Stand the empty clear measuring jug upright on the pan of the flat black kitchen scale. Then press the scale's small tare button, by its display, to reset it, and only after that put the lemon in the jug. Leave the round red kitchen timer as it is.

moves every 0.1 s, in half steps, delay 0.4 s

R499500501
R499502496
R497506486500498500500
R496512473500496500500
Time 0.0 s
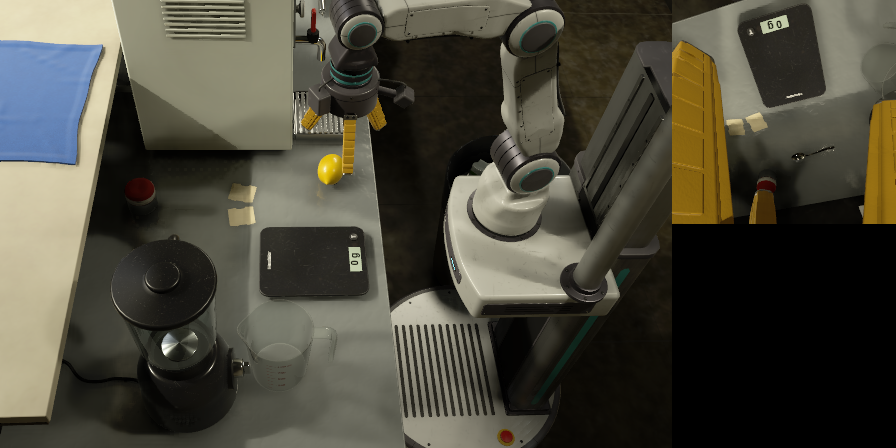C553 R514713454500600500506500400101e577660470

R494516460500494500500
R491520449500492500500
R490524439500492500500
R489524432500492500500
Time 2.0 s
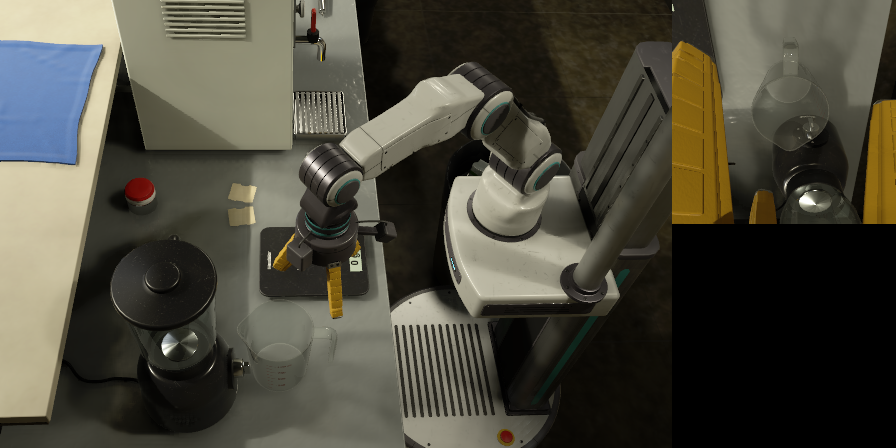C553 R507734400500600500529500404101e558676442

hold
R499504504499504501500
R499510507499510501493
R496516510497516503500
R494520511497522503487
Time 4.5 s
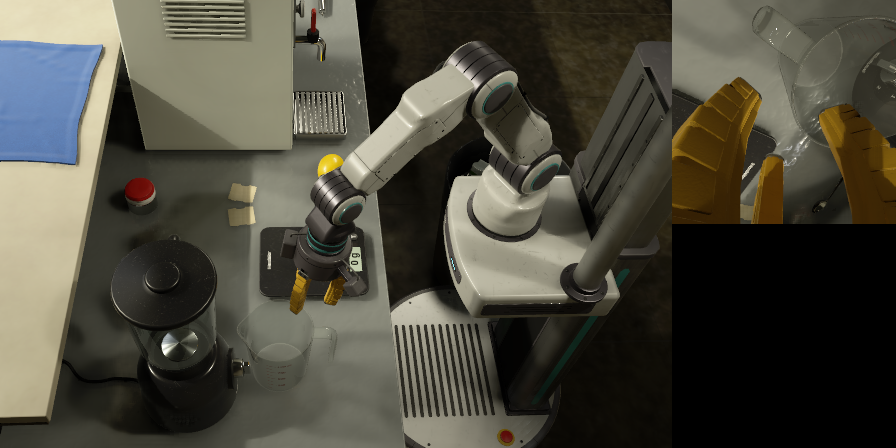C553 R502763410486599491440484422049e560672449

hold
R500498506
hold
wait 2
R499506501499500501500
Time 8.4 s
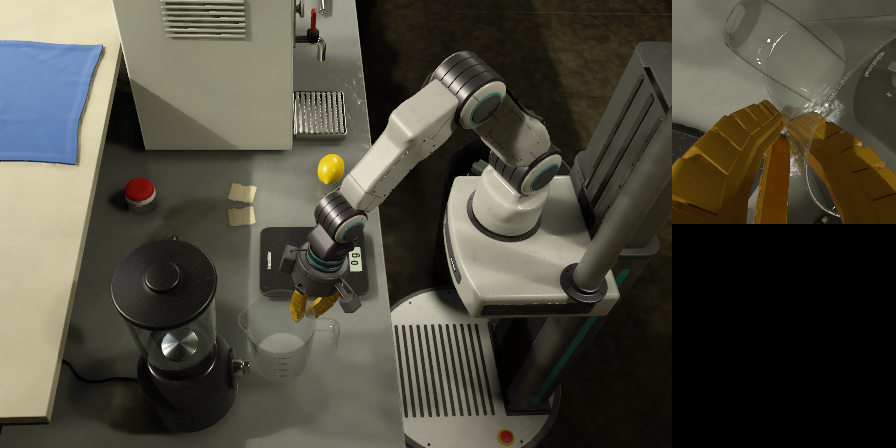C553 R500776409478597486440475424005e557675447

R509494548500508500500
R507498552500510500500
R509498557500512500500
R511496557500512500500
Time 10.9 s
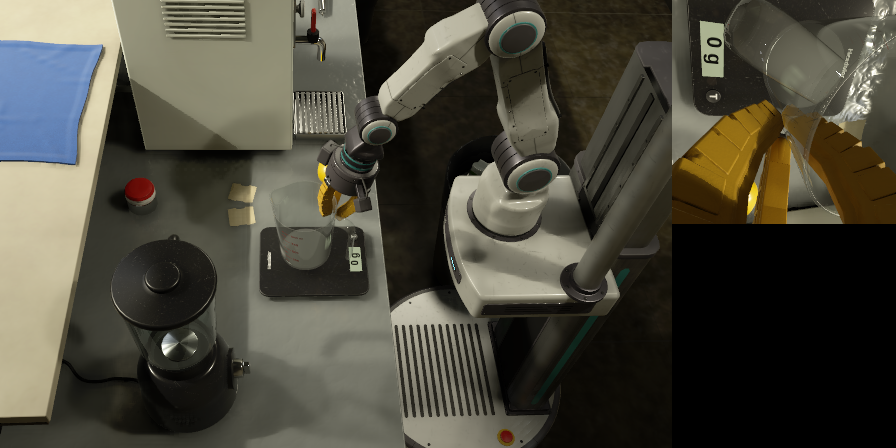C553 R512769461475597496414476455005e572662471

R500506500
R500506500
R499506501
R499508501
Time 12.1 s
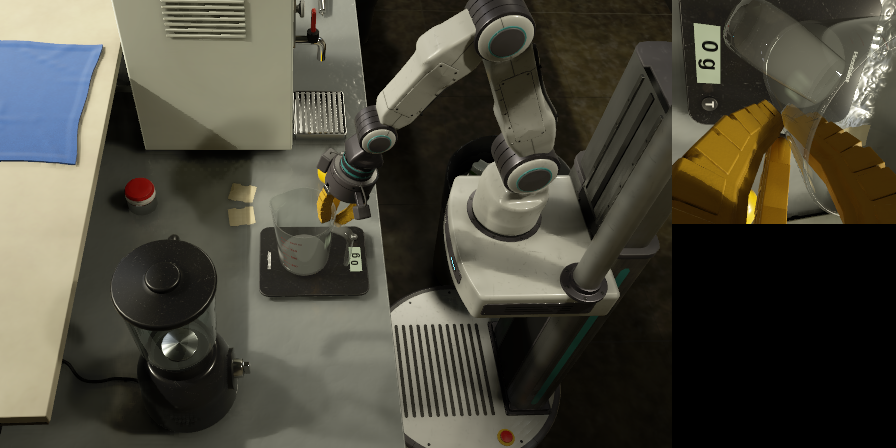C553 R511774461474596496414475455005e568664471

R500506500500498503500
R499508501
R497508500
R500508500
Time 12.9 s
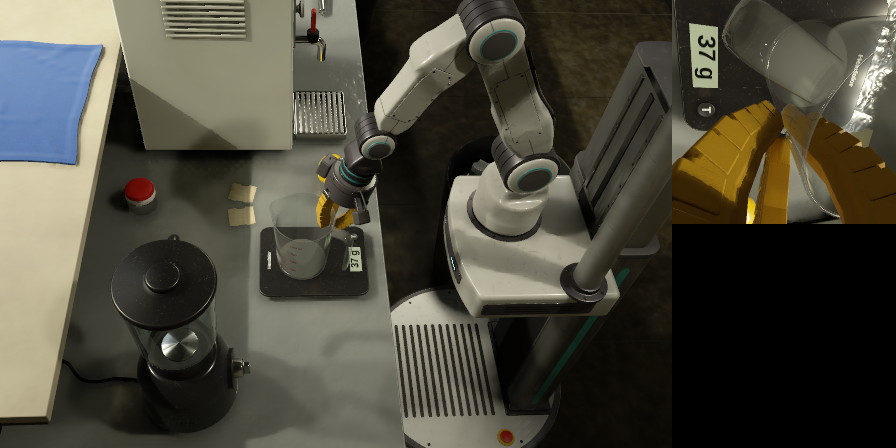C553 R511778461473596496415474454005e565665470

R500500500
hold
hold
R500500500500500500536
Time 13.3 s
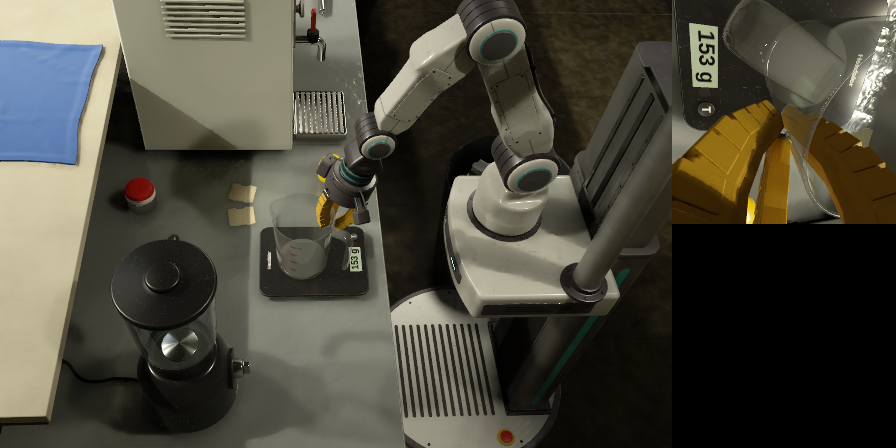C553 R511778461473596496415474454005e565665470

hold
hold
hold
hold
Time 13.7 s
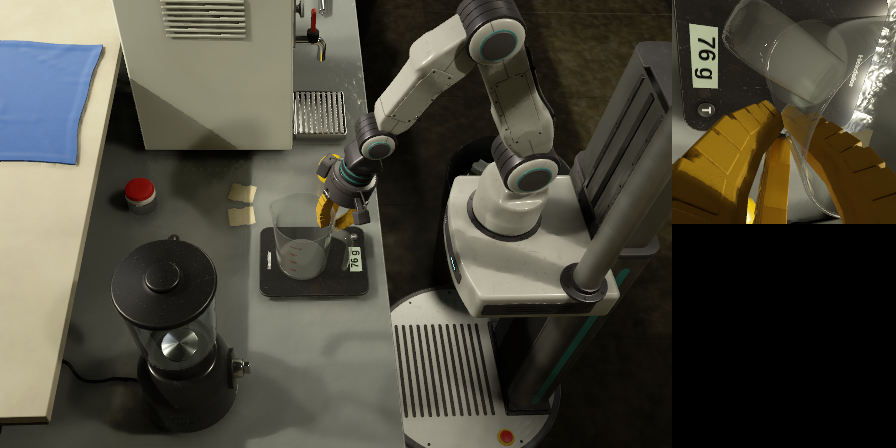C553 R511778461473596496415474454005e565665470

hold
hold
hold
R500498503
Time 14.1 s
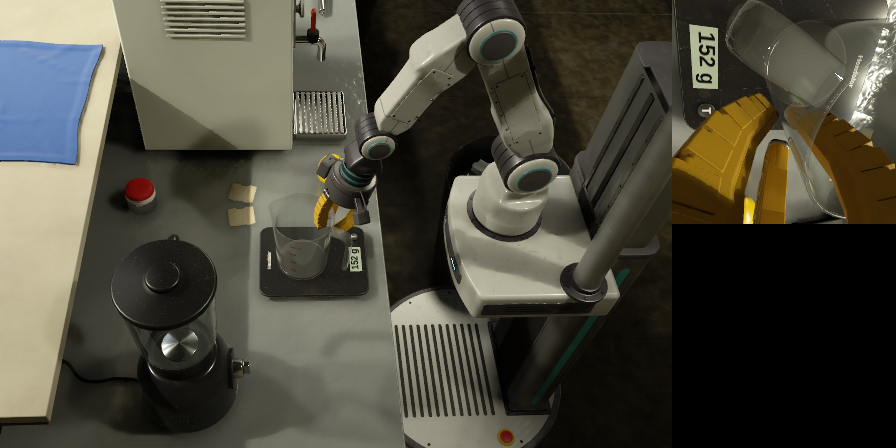C553 R511778461473596496415474454019e565665470

R500494503
R503488503500502497500
R506480503
R506474503500500497500
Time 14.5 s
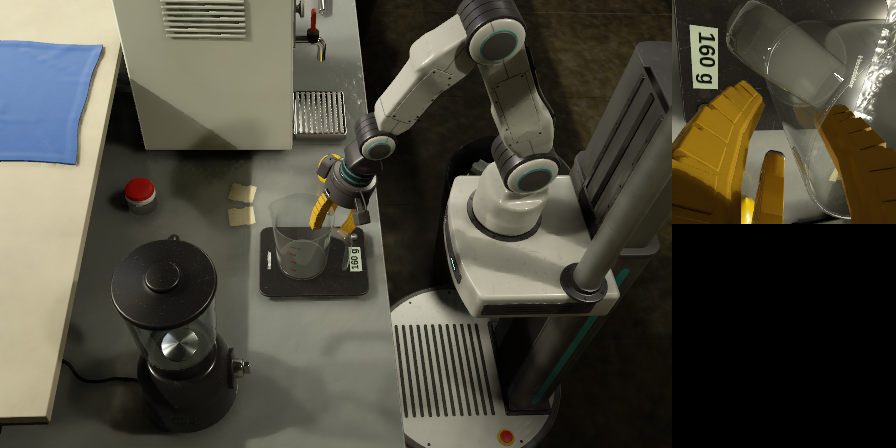C553 R511778461473596496415474454043e565665470

R507468504501500496500
R507464504501500496500
R507462504501500496500
R507464504501500496500
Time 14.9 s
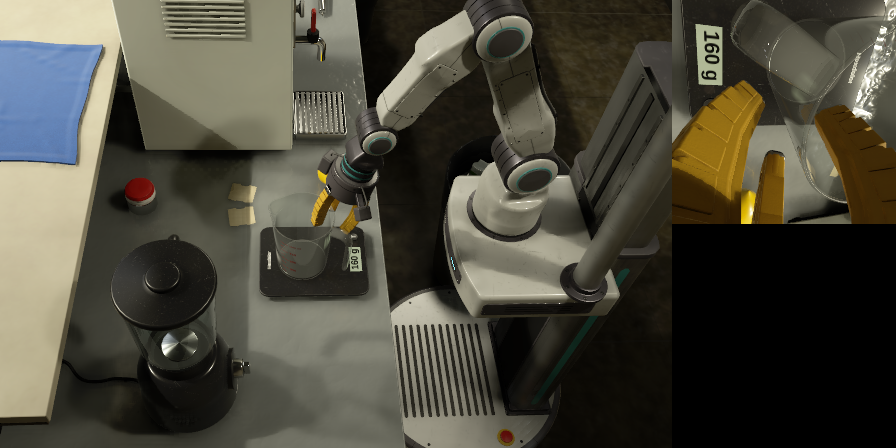C553 R512774461474596496414475455043e567664471

R506468506501500496500
R504474504
R501480501500500497500
R501488501
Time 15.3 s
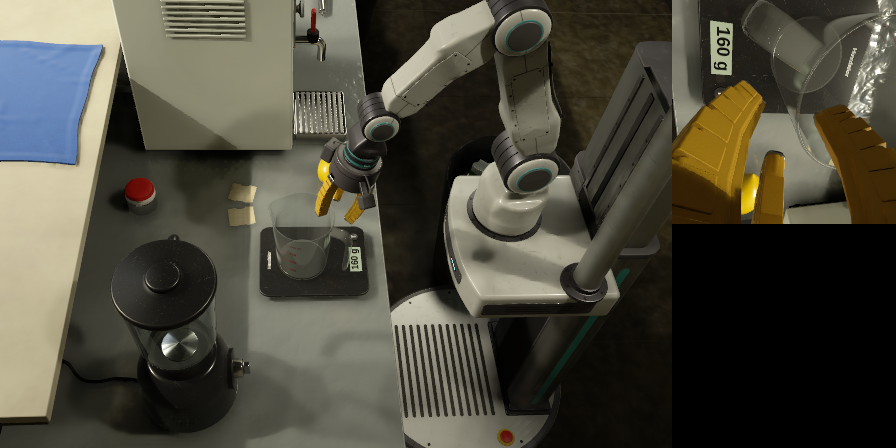C553 R513767462477597496414477455043e574661472

hold
R499498501
hold
hold
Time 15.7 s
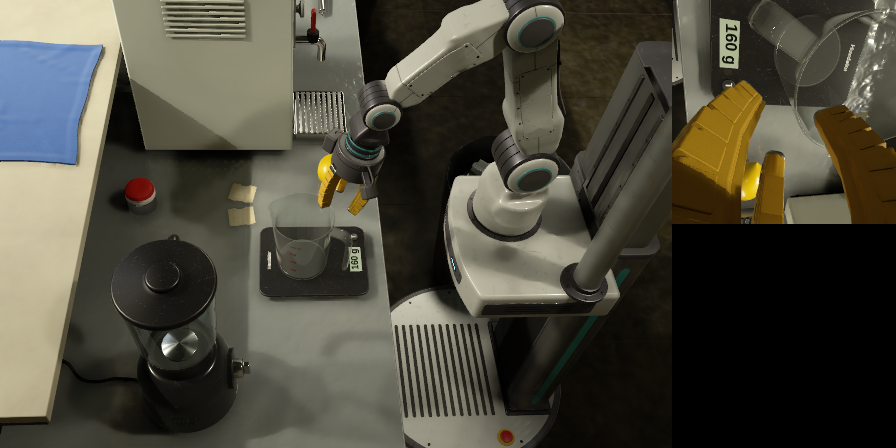C553 R515761462479598497413480455043e578660472

R504500507501496499495
R510502513503490500488
R516502516504486501500
R520504520504482501479
R520506523506478500500
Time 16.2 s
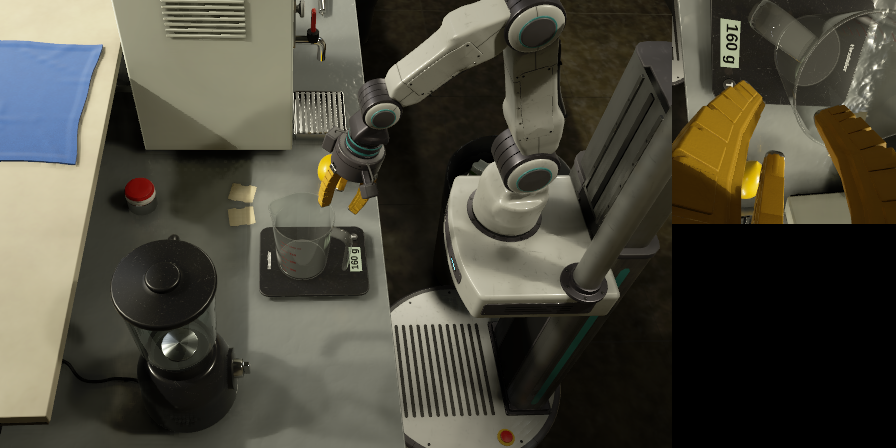C553 R515761462479598497413480455043e579660472

R518508521506474500483
R511514517507472501500
R506524514507472501488
R503538511506472500500
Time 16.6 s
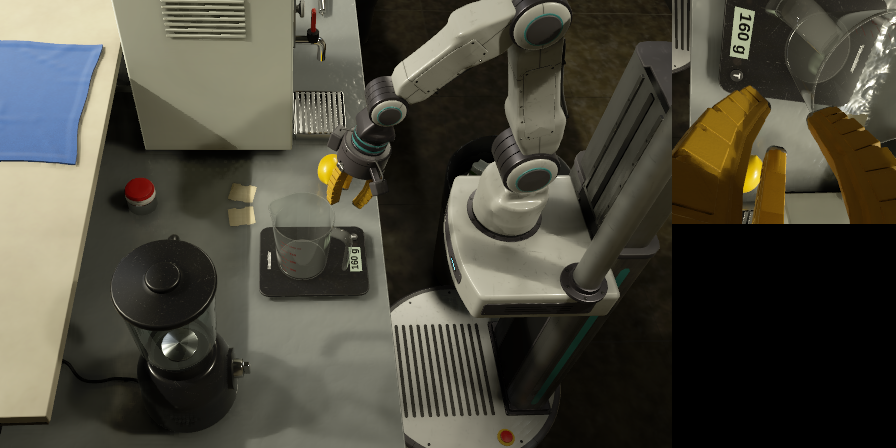C553 R518761464479598497417481447033e581659473

R501550510506472500490
R501556507506474500500
R499556504504478501500
R499552504504482501500
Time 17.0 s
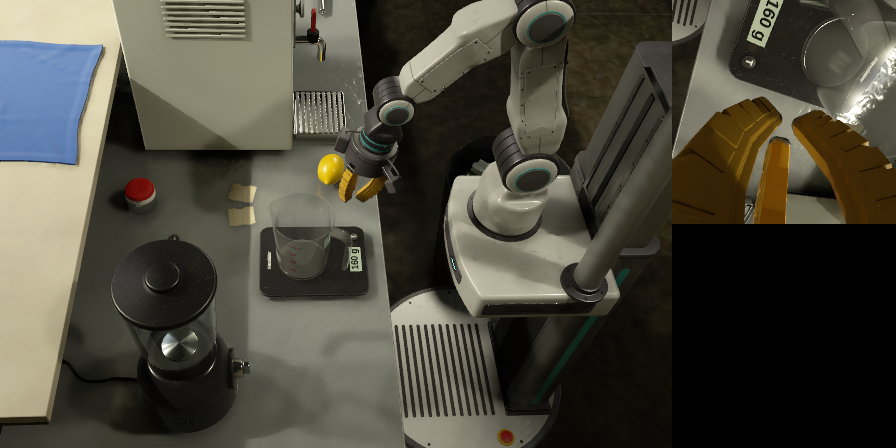C553 R521764468479598498432484429010e582659474

R497550506504484501500
R494548503503488503500
R494548503501490501500
R496542501501492501500
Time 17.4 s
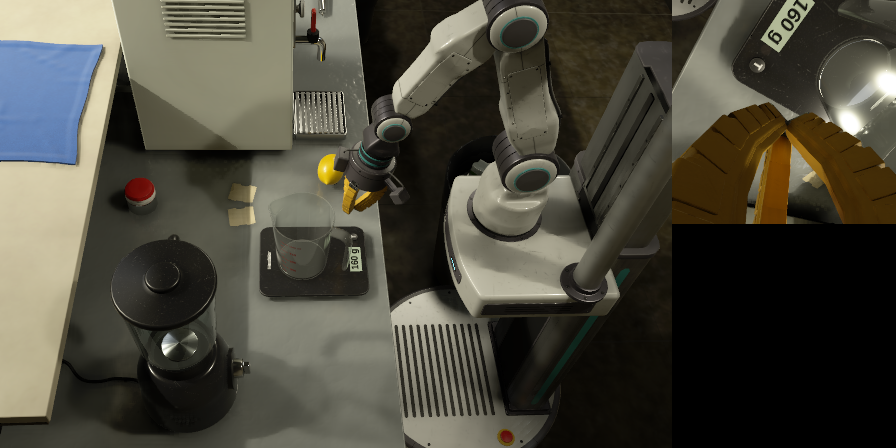C553 R522775469479598498445487417001e572662474

R496534501
R496526501500498500500
R496518501
R496508501
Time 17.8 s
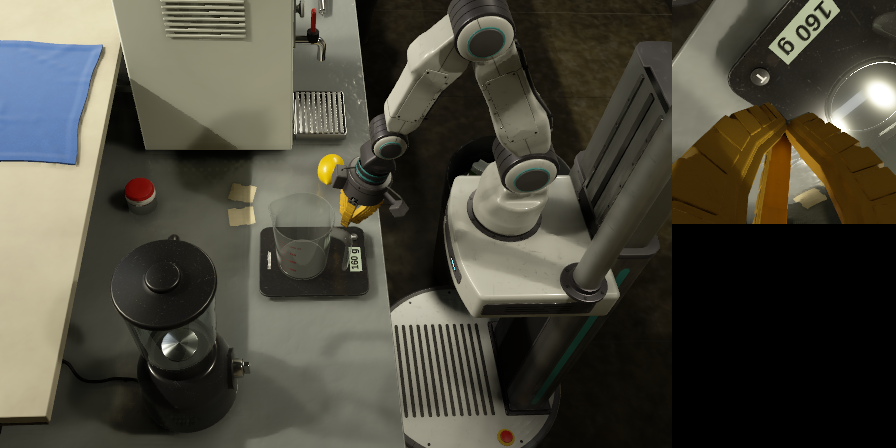C553 R521787470478598498456489411001e561667473

R499502501
hold
hold
R500502500
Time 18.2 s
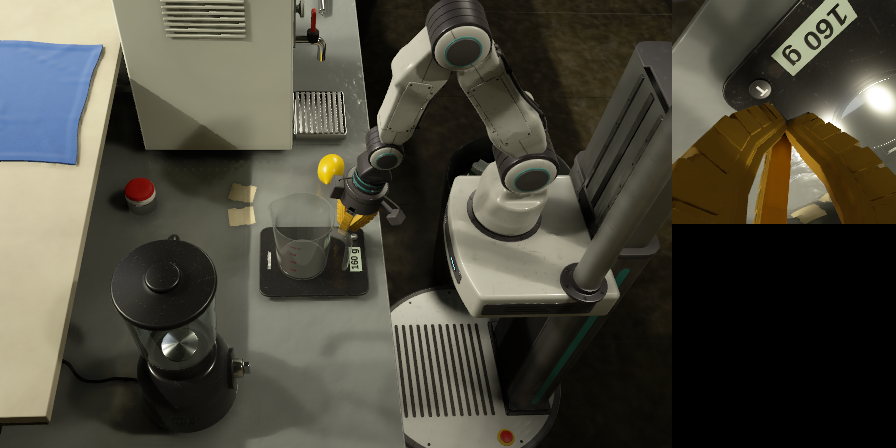C553 R520793470478597498458489410001e554671473

R499508501
R500510503
R500510503
R501512501
R500512500
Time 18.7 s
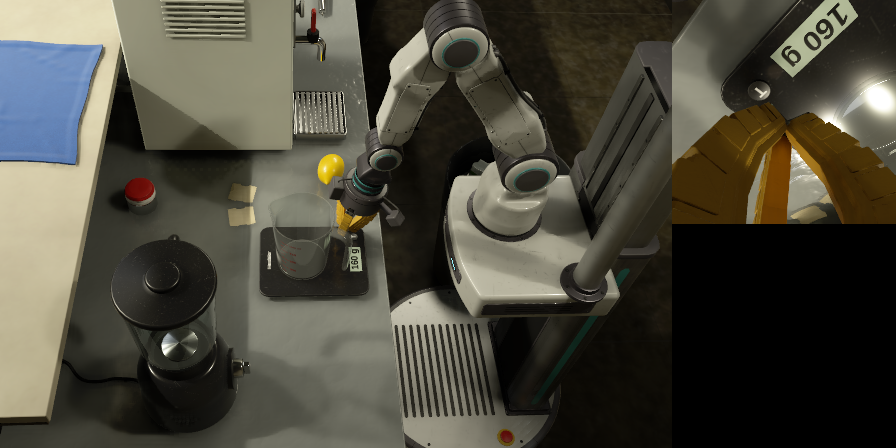C553 R520794470478597498458489410001e554671472

R499512501
R499512501
R499510501
R500506500
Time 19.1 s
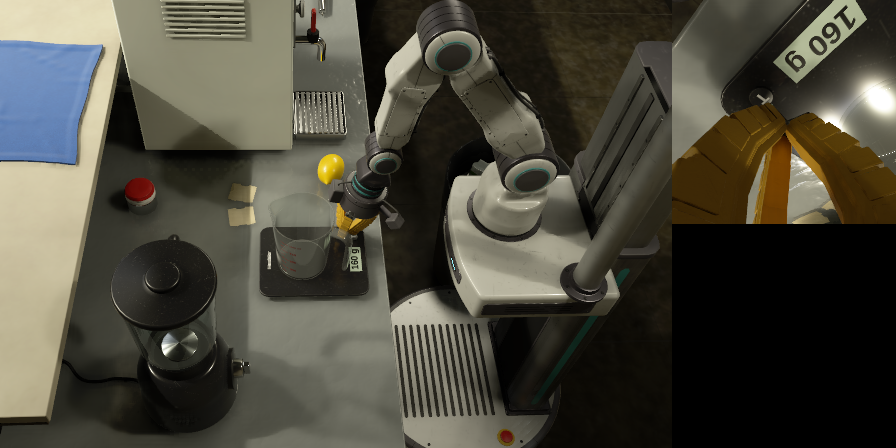C553 R520796470478597498458489410001e551673472

hold
R501502501
R500502503
R500504503
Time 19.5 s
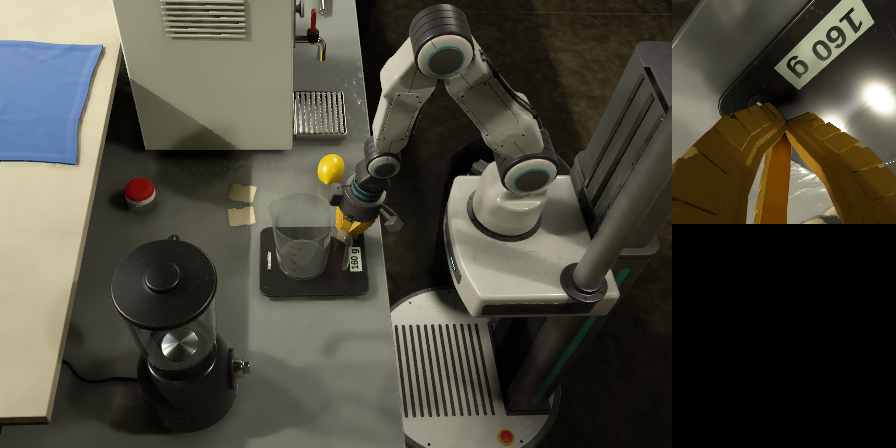C553 R519799470478597498458489410001e549675472

hold
R501504501
hold
R500504500
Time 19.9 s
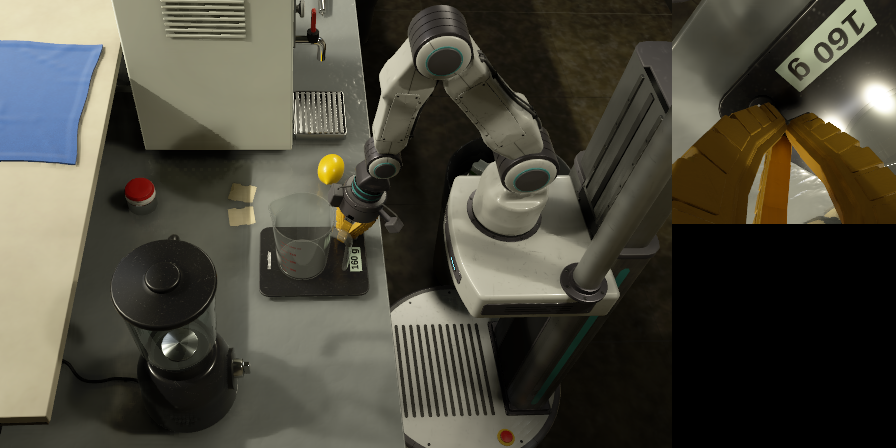C553 R520799470478597498458489410001e548675472

R500504500
R500504500
R499504501
R500506503
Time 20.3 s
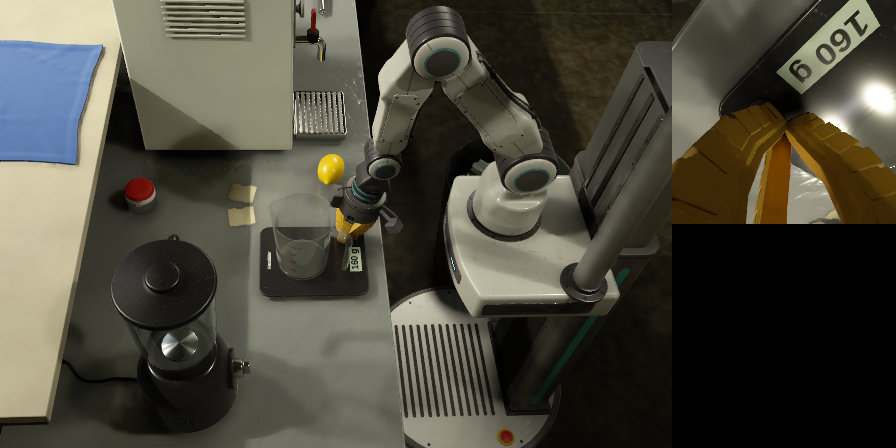C553 R520800470478597498458489410001e547676472

R499500501
hold
hold
hold
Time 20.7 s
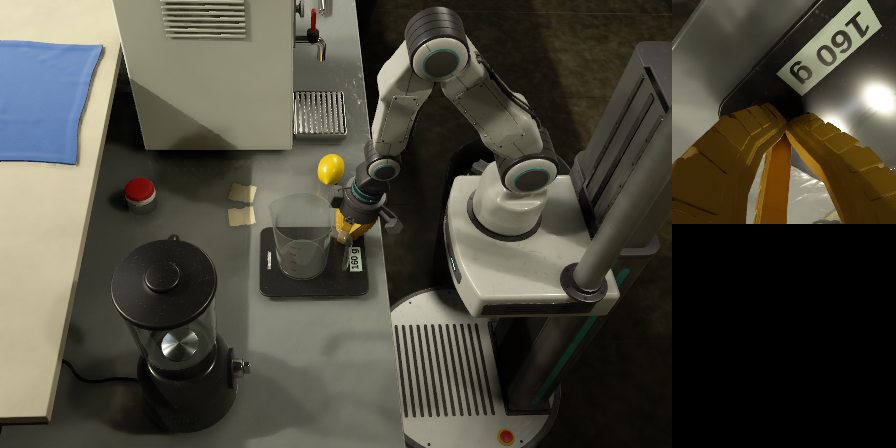C553 R520800470478597498458489410000e547676472

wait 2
R501494501
R503486503
R504476501
R504470501
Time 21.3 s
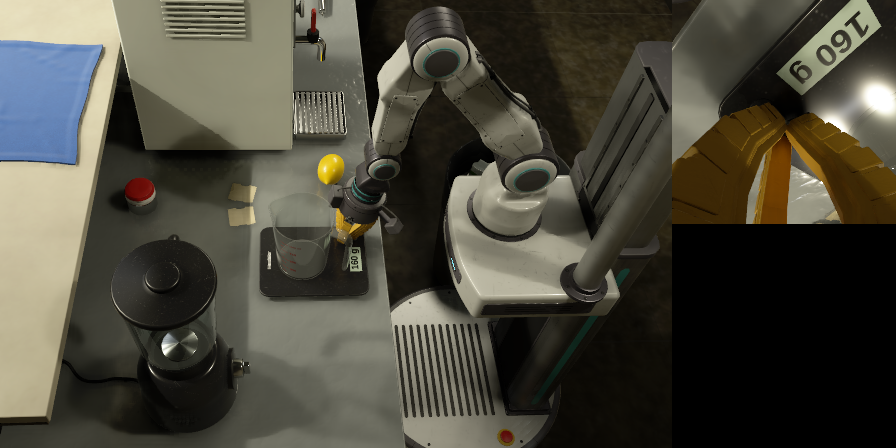C553 R520800470478598498458489410000e547676472

R501478501
hold
hold
hold
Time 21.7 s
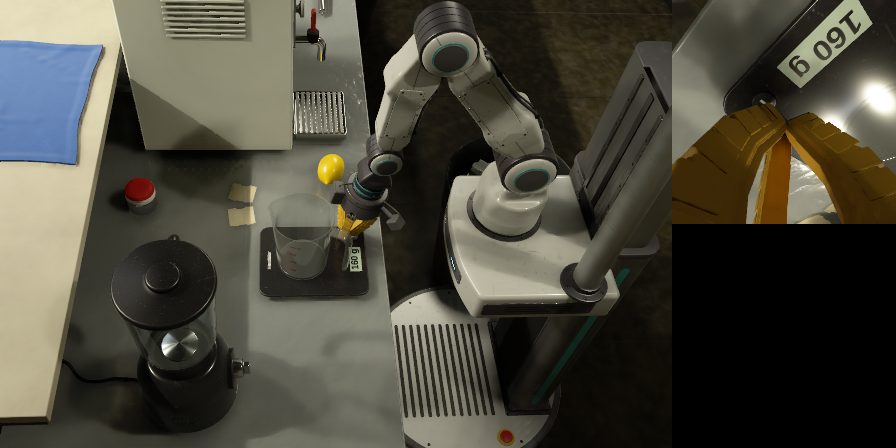C553 R520796470478597498458489410001e550673472

hold
hold
hold
hold
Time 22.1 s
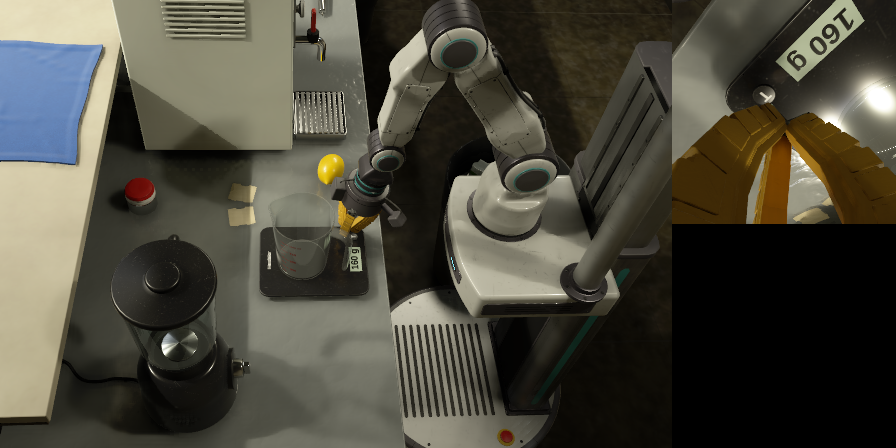C553 R521794470478597498458489410001e553671473

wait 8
R500492508500500500514
R500484520501502499522
R496478533503504497500
R493472541501506496540
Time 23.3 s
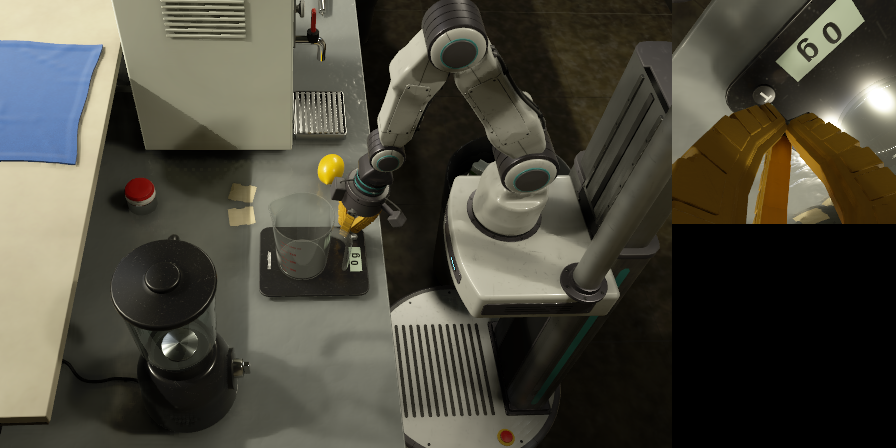C553 R521794470478597498458489410001e553671473

R494470554503508494500
R493472564501508493540
R490480566500510492535
R490486566500512492540
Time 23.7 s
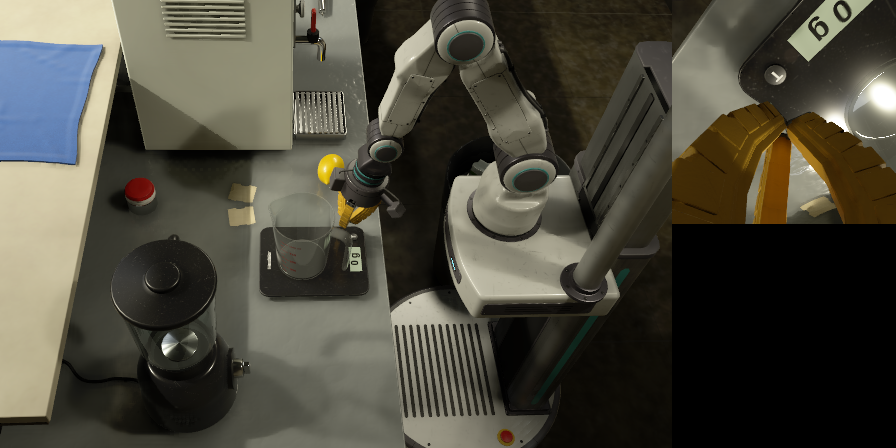C553 R520791474479598500456490411003e556669475

R489490568499512490532
R486492571499514490536
R485496572497514489500
R483498571497516489527
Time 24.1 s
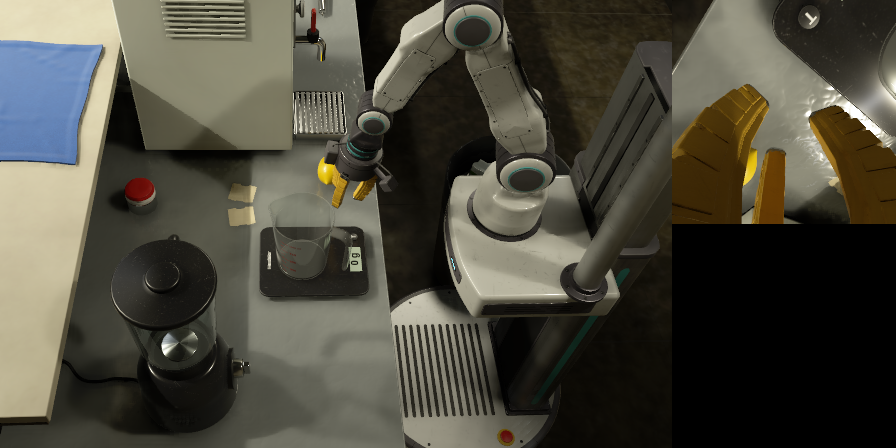C553 R519785486484599502450493414037e560667481

R485498564496514490500
R486498554497512492513
R490498541497510494500
R492500528499508496500
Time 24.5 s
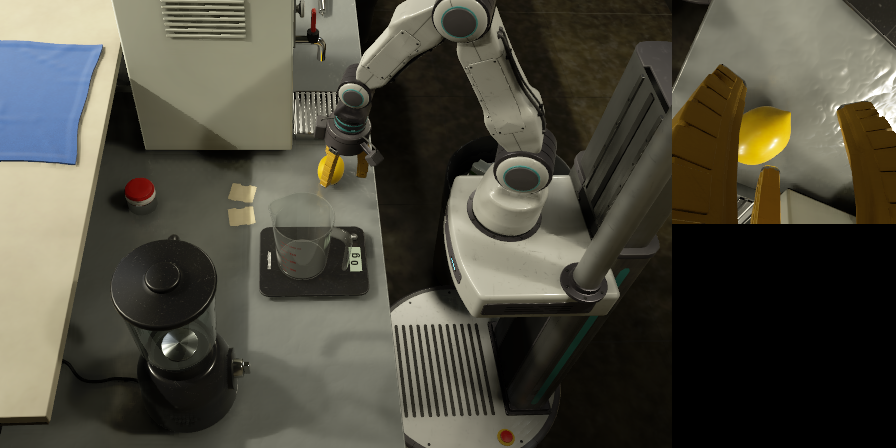C553 R515784502493600502440498420075e558669488

R494500514
R499500504
R500500500500500500500
R500500500
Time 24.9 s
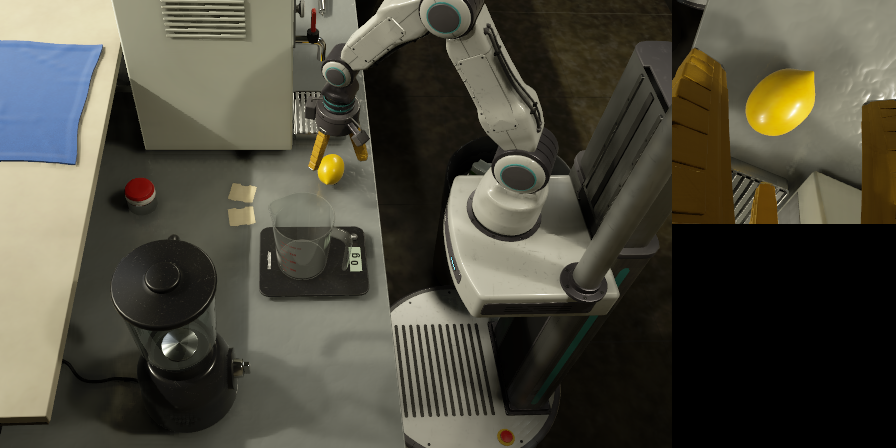C553 R513783513499600500433500426093e555673495

hold
R500504500
R499510501500500500497
R497520503
R496526504
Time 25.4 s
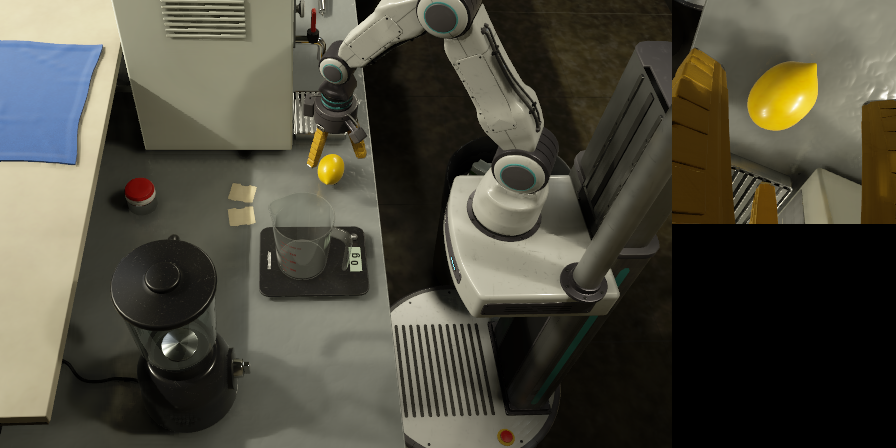C553 R512783514500600500432500427093e554674496

R497532503
R497534503500500500495
R499534504
R497530506
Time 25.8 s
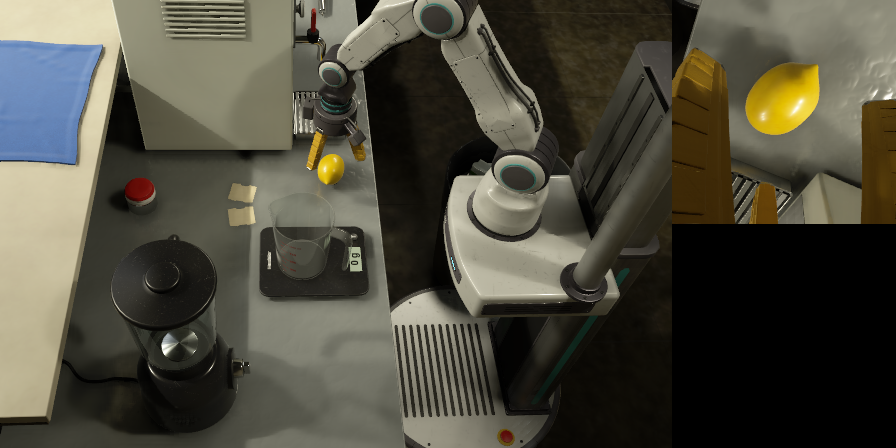C553 R512786514500600500432500427093e552675497

R499522504
R499514501
R500506500
R500502500
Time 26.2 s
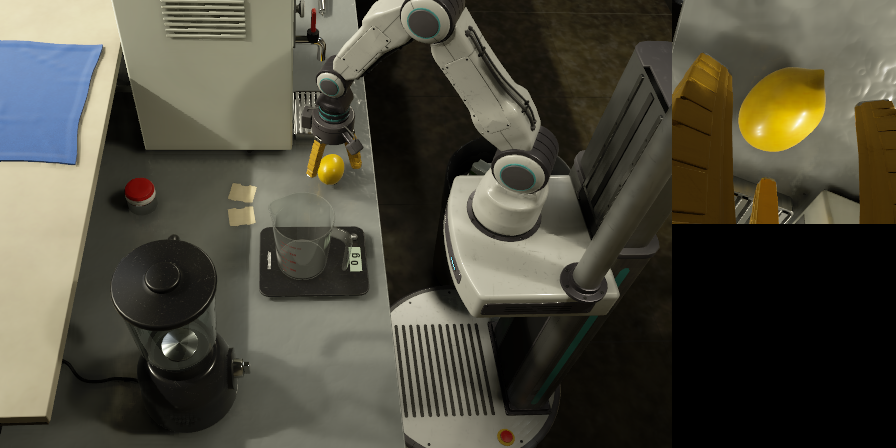C553 R512793515500600500432500427087e548679499

hold
R500500500500500500461
hold
hold
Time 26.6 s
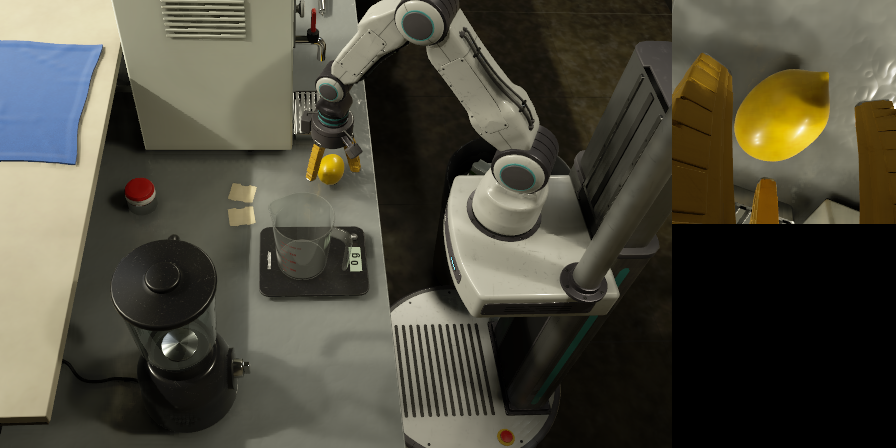C553 R511796515500600500432500427087e546681500

hold
hold
hold
hold
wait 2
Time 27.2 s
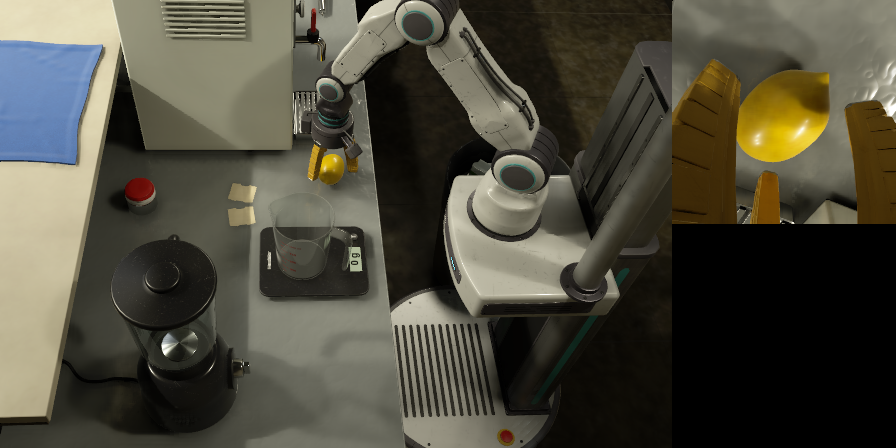C553 R511796515500600500432500427074e546681500

hold
hold
R499502501500500500494
hold
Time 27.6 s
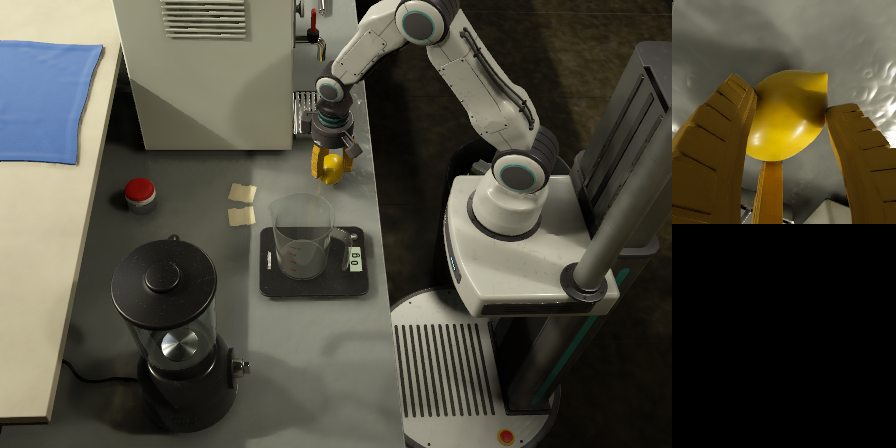C553 R511796515500600500432500427055e546681500

hold
hold
hold
hold
hold
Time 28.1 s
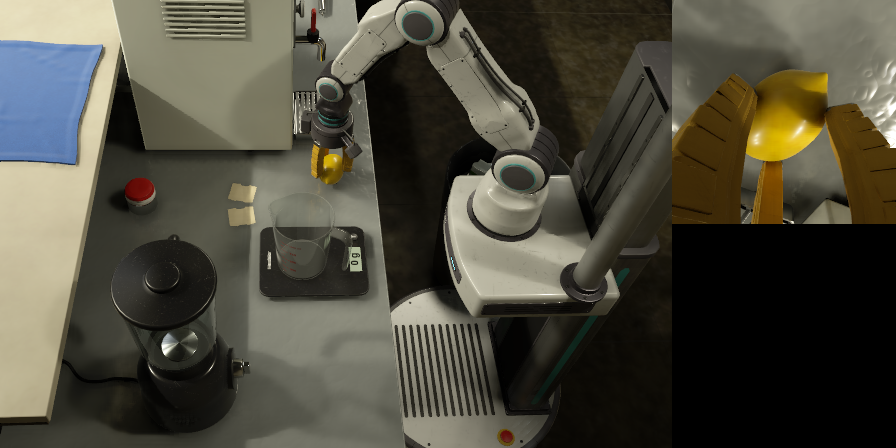C553 R511796515500600500432500427055e546681500

R500496500
R500490500
R499486499
R500482497
R500482497
R500486500
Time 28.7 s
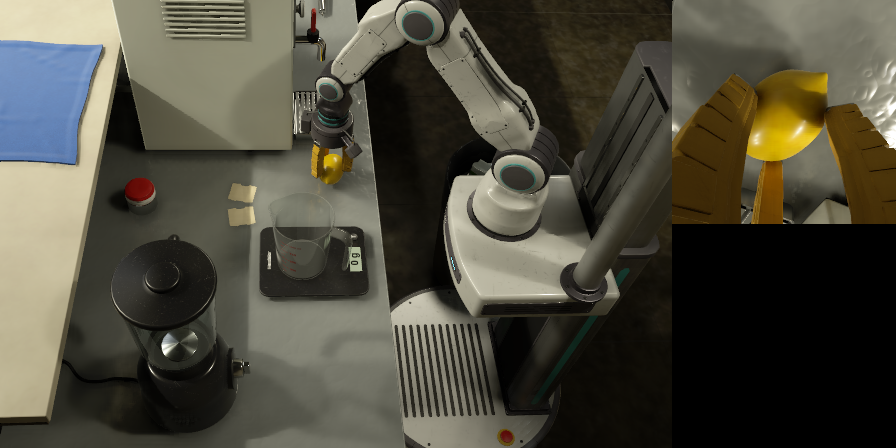C553 R511796515500600500432500427054e546681500

R500492500
hold
hold
hold
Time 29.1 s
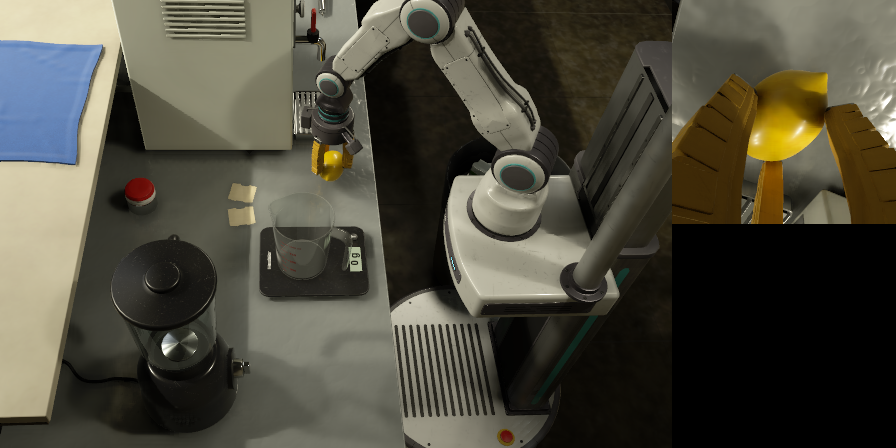C553 R511792515500600500432500427054e548679499

hold
hold
R499500499
hold
R500500500
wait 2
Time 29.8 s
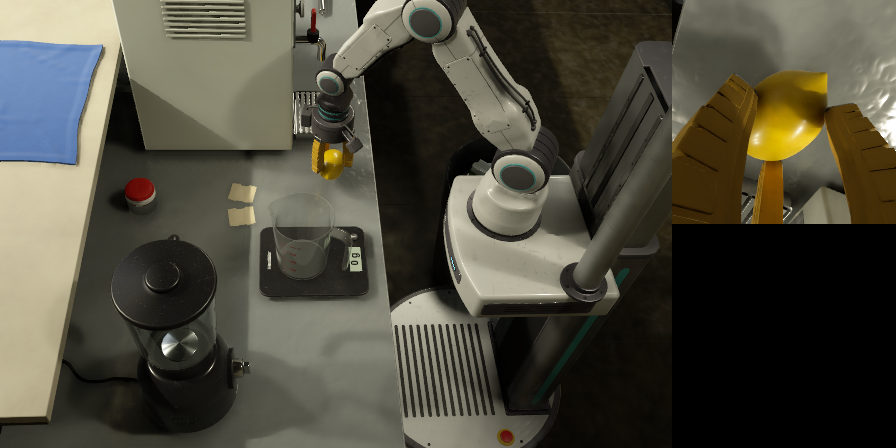C553 R511792515500600500432500427054e549678498

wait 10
R500488500
R500476497
R499462496500498500500
R497454494
R496444490500496500500
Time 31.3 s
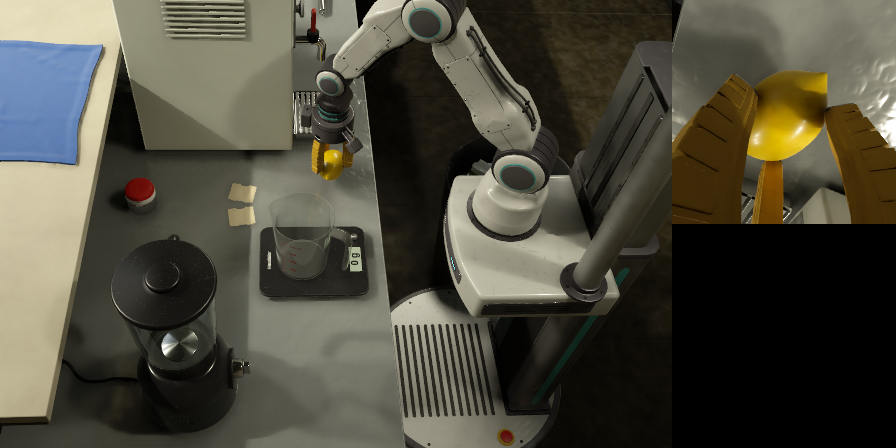C553 R511791515500600500432500427054e548678498

R494438486500494500500
R494438480500492500500
R496440476500492500500
R494444475500490500500
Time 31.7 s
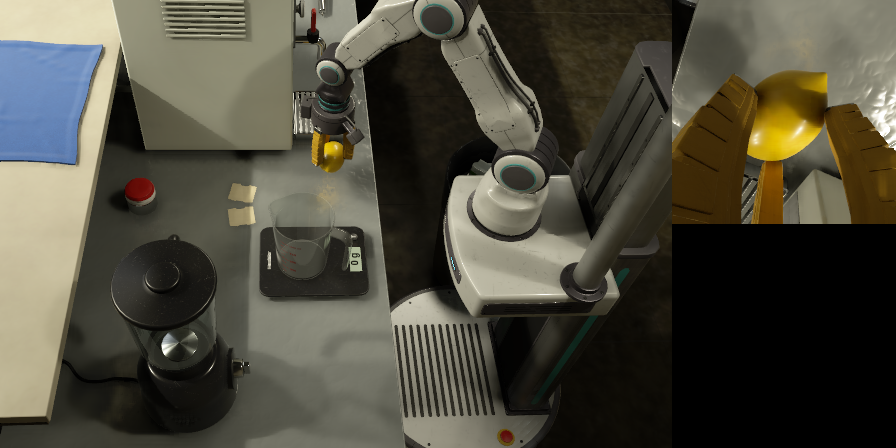C553 R511783513500600500433500426054e552675496

R493448473499490499500
R493454473499488499500
R491458472500486500500
R489458463500484500500
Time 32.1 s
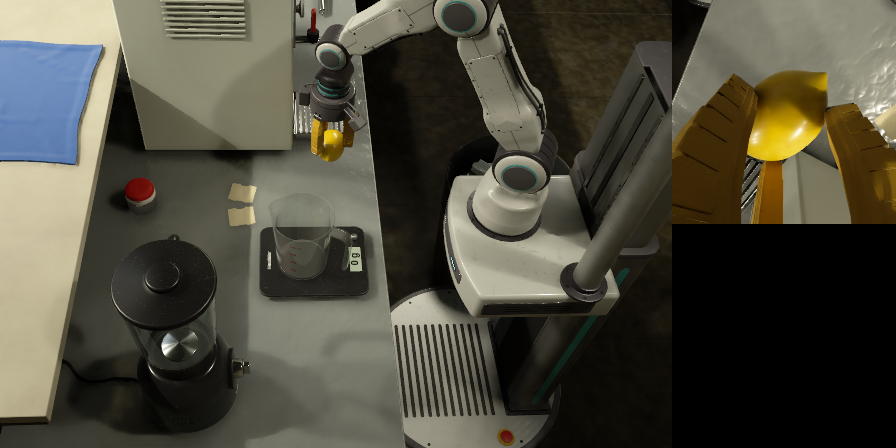C553 R510769509499600500438500422054e559669491

R487458456500482500500
R484462451500478500500
R486464446500476500500
R484468442500474500500
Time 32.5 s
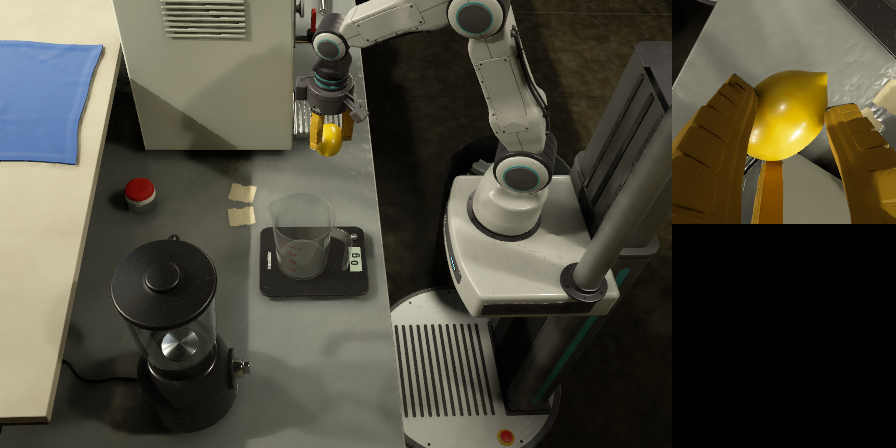C553 R508760503500600500444500417054e563666487

R483474441500472500500
R483484443500472500500
R486492443499472499500
R487498439499470499500
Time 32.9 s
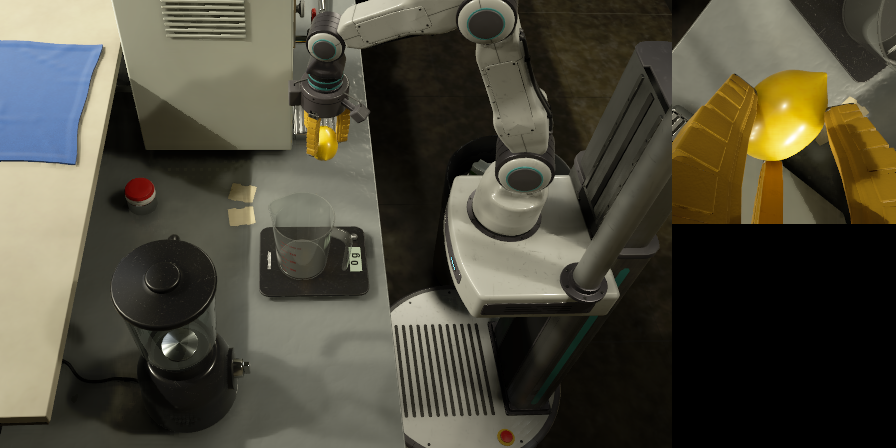C553 R505752492500600500458500409054e565665482

R487500436500468500500
R487502436500466500500
R487504436500468500500
R491506441500474500500
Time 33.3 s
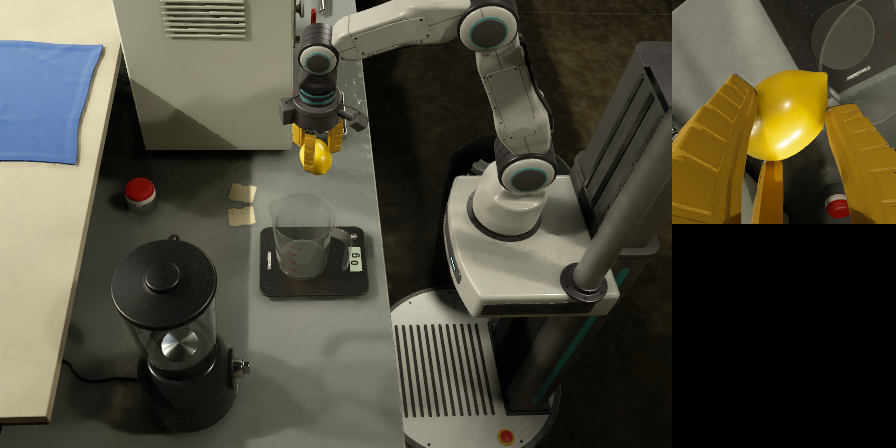C553 R502748479500600500479500402054e564665477

R494508449500480500500
R497518463499486501500
R496528476499492501500
R497530486500496500500
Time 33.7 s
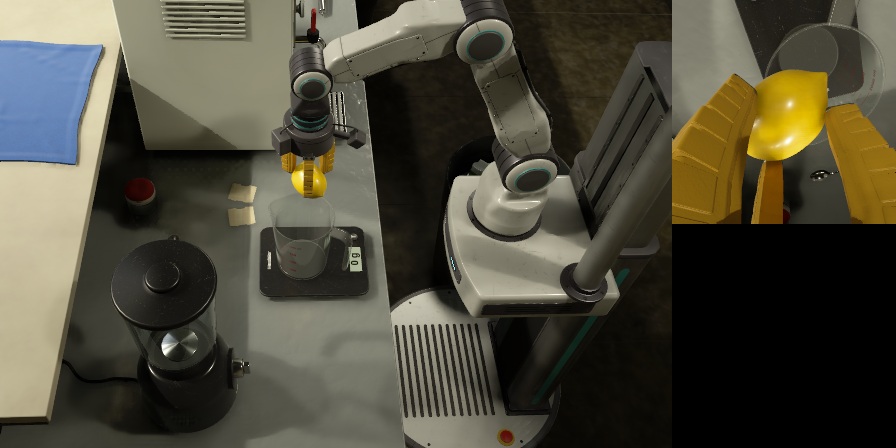C553 R499749463501600500506500400054e561666472

R497526492500498500500
hold
R499504501
hold
